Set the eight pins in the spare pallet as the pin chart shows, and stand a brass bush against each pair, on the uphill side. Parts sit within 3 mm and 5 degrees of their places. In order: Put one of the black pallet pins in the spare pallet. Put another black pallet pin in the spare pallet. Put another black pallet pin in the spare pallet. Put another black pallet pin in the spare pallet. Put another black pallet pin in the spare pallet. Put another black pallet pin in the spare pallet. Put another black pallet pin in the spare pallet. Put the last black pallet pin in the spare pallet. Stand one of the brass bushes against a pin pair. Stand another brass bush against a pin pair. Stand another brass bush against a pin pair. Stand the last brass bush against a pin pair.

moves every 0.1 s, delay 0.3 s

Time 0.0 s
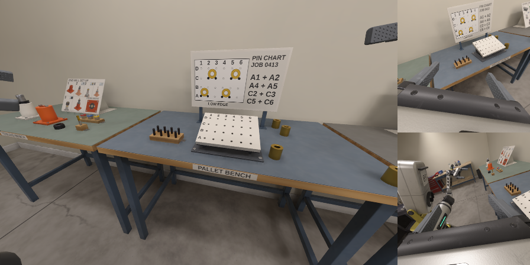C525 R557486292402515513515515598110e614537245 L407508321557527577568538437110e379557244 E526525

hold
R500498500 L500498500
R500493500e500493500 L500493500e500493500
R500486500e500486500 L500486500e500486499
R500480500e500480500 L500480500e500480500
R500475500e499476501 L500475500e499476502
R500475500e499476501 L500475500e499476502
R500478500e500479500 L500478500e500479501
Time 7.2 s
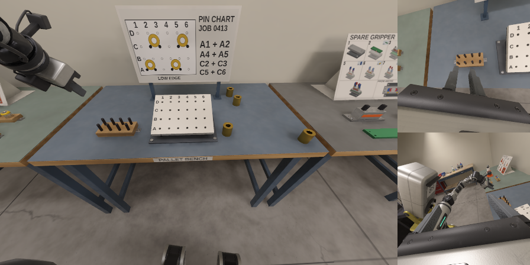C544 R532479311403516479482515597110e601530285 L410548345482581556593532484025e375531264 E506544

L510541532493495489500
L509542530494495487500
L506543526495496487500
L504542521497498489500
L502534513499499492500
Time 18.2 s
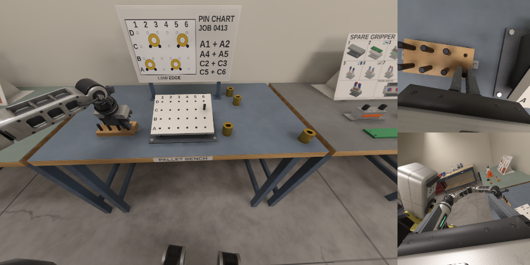C544 R532478311403516479482515597110e601530285 L420599362501595532600500496010e385547280 E506544

L500487500e499492501
L502482500
L510476501
L521472501501500500500
L536471501503501500500
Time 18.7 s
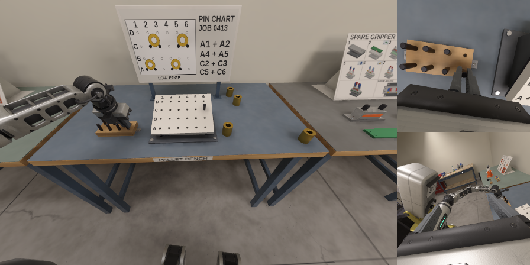C544 R532479311403516479481515597110e601530285 L420596362501595533600500496010e385546280 E506544

L547474501503501500500
L552478502504501500500
L553481503504501501500
L554483504505501501500
L555485505506501500500
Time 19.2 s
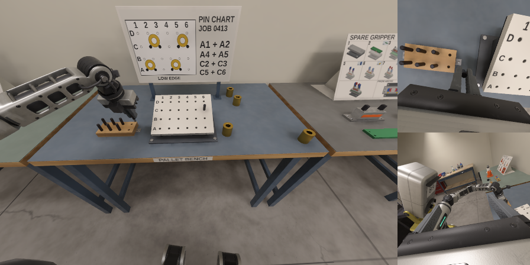C544 R532479311403516479482515597110e601530285 L434583362501594535600500495010e390544286 E506544

L555487506508501500500
L555490506509502500500
L556492508511502501500
L556495510512502501500
L554499511512503500500
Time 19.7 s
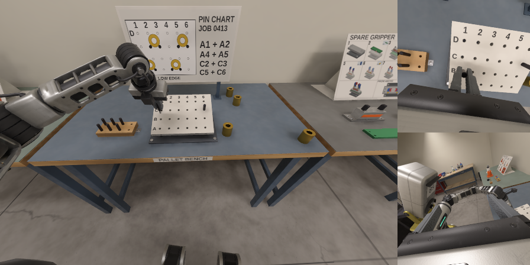C544 R532479311403516479482515597110e601530285 L463574364501589545600502493010e405544300 E506544

L549504512511503500500
L534510512508502500500
L519514510505501500500
L507510506
hold
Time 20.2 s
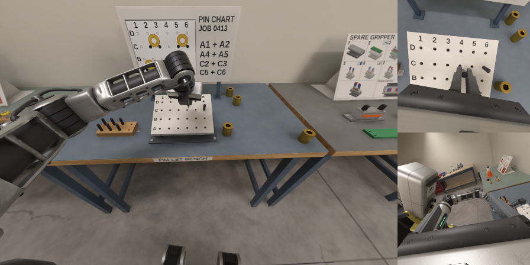C544 R532479311403516479482515597110e601530285 L492572370502579562599505490010e425545309 E506544

L499501500
hold
hold
hold
hold
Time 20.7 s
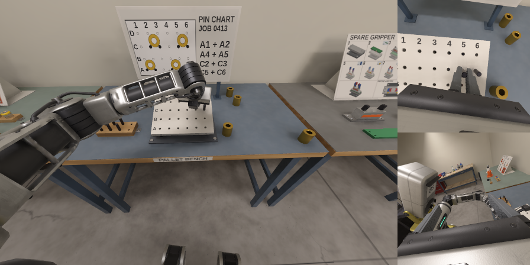C544 R532479311403516479482515597110e601530285 L497576372503576565599506489010e429547309 E506544

L500501500
L499502501
L499504502
L499505502
L500506502
L500505502
L500506502
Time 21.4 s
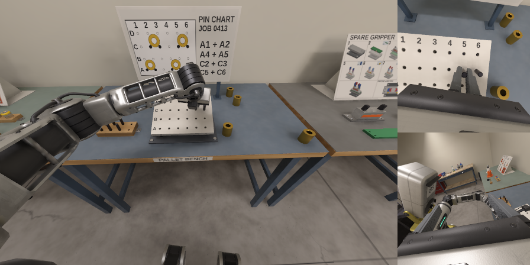C544 R532479311403516479482515597110e601530285 L496577373503576565599506489010e429547309 E506544

L499506502
L499506502
L499505502
L499504501
hold
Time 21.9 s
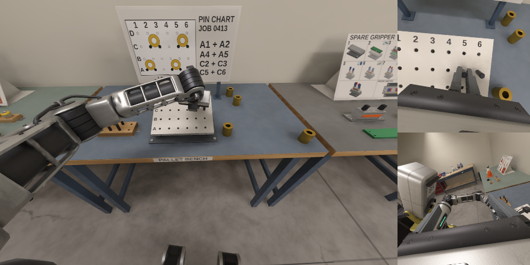C544 R532479311403516479482515597110e601530285 L496580374503576565599505489010e429548309 E506544

hold
L499501500500499501514
hold
hold
hold
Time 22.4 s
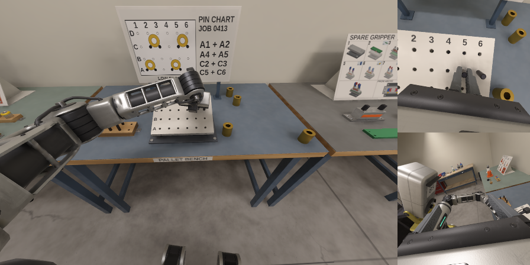C544 R532479311403515479482515597110e601530285 L496582374503575566599505489010e429549309 E506544

L501495498
L500488495
L494479492499500500500
L483471488e481484499
L470472487498500500500
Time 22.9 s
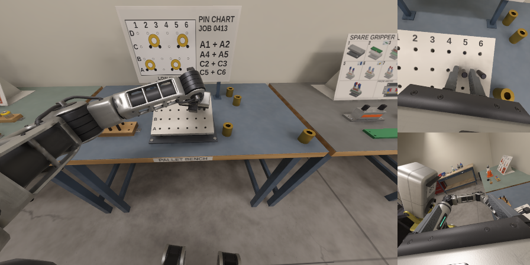C544 R532479311403515479482515597110e601530285 L496581374502576565599506490024e430549309 E506544

L456484490497499499500
L449497495496499499500
L446505499495498500500
L446507500495498500500
L446508501494498500500
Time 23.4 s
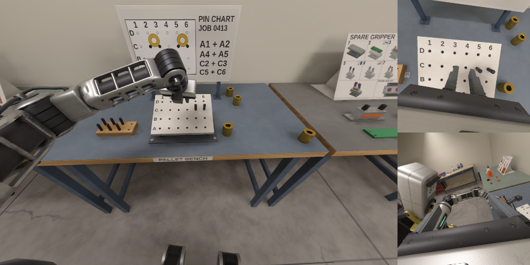C544 R532479311403515479482515597110e601530285 L481569369502578563599505490024e418543307 E506544

L446510501493498499500
L446511502493497499500
L447511503493497499500
L447512503492497499500
L447512503492497499500
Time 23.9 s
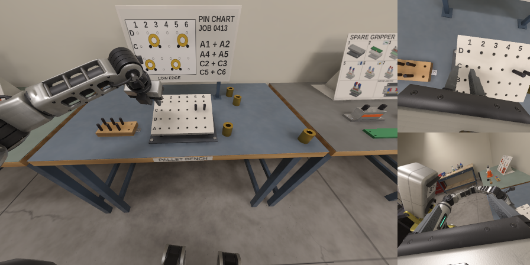C544 R532479311403515479482515597110e601530285 L453573369501584554600503493024e399543295 E506544

L447514503492497500500
L449516503492497500500
L452518503492497499500
L461520503494497499500
L474520502496498500500
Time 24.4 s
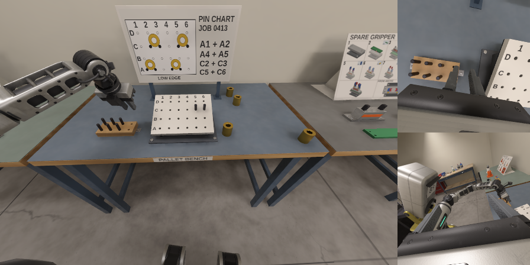C544 R532479311403515479482515597110e601530285 L424580370500591542600501498024e389542286 E506544

L487516500
L496507500
hold
hold
hold
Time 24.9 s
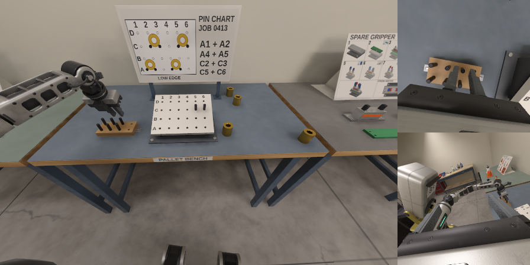C544 R532479311403516479482515597110e601530285 L409589371499594534600500502024e388543284 E506544

hold
L500509500
L501517500
L501522501
L500520501
L500514500
L500507500
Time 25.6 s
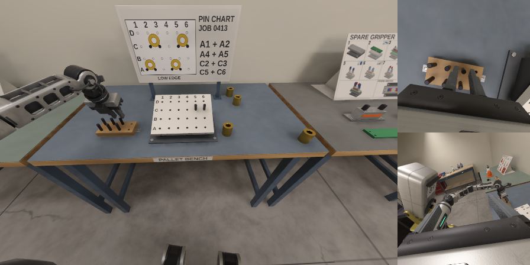C544 R532479311403516479482515597110e601530285 L410593371499594534600500502024e388545284 E506544

hold
hold
L500500500499500500475
hold
L500499500500500500500
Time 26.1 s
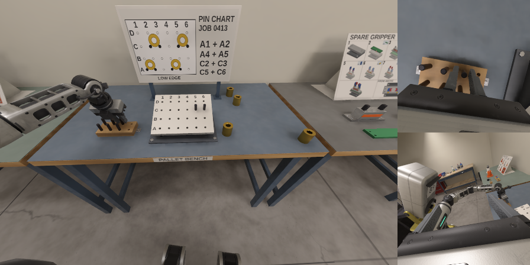C544 R532479311403516479482515597110e601530285 L410599371499594534600500502024e388547284 E506544

hold
hold
L500497500
L500492500
L500486500
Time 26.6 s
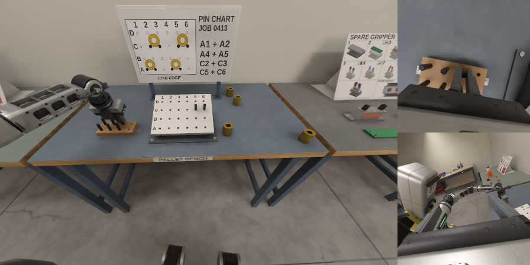C544 R532479311403516479482515597110e601530285 L410599371499594534600500502011e388547284 E506544

L501483500
L508477499501500500500e498490500
L518473499503500500500
L531473498505500500500
L541475497506500500500
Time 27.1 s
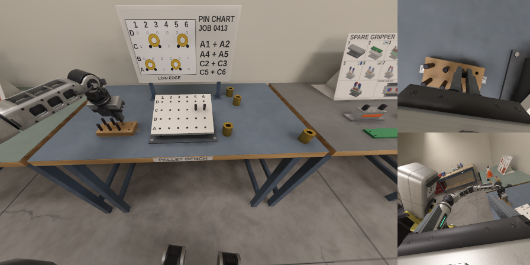C544 R532479311403516479482515597110e601530285 L410594371499594534600500502011e388545284 E506544

L546478496506500500500
L548481497507500500500
L549483497507501500500
L549485497507501501500
L550486498508500500500
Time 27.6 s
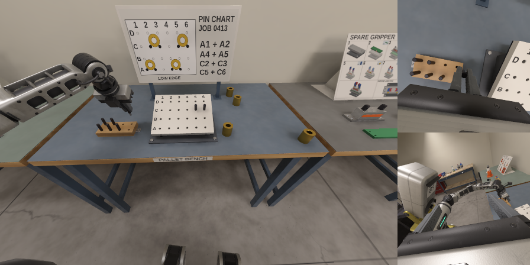C544 R532479311403516479481515597110e601530285 L427581370499591542600500502011e389542287 E506544

L550488499508500500500
L550490500509500500500
L550494501509500500500
L549500503509501500500e529503518
L544506505508501501500
